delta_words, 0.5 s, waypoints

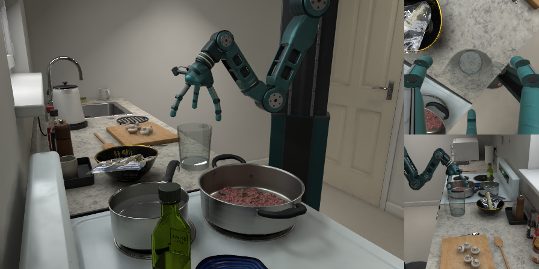R -22 198 1018, -12 99 8, 83 5 56, 148, tips 0 -84 153, 73 42 152, -72 42 152. Camera 1312, 0 26 96, 100 0 0

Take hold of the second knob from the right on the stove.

R right 12 up 6 near 45 tipaway 4 ccw 10 tipleft 2t500501500i499499500m501499500
